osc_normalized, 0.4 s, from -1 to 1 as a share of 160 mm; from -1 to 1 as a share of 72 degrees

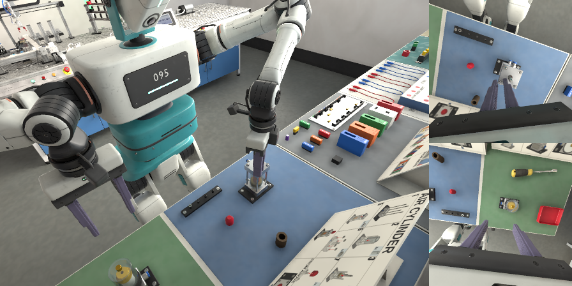R 305 -288 234, 0 0 -100, -8 -100 0, 71. L 404 113 135, 0 0 -100, -37 93 0, 16. Base. Camera 696 -318 684, -57 51 -65, 71 70 -7

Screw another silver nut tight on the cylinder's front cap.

[0.000, 0.000, 0.000, 0.000, 0.000, 0.000, -0.12, -0.003, 0.000, 0.004, 0.002, 0.002, 0.529, 0.75, 0.000, 0.000, 0.000]
